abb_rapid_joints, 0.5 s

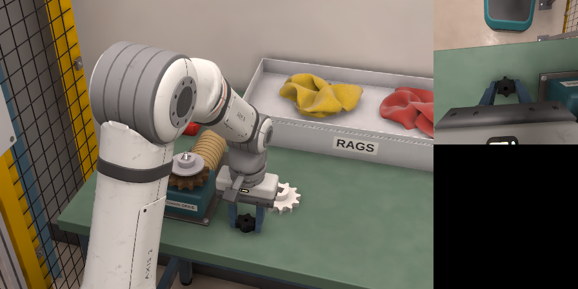R joints 1 16 118 0 45 -10, 498 -5 865, 0 0 -100, -16 99 0, 41. Torso joints 379. Camera -199 -291 1612, 72 36 -59, 44 -90 -2
MoveAbsJ [0.7,16.4,118.4,0.2,45.2,-9.9], vmax, fine, tool0;
g_MoveTo 40.8;
Set_torso [378.9];

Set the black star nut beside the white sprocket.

MoveAbsJ [0.7,16.4,118.4,0.2,45.3,-10.0], vmax, fine, tool0;
g_MoveTo 52.5;
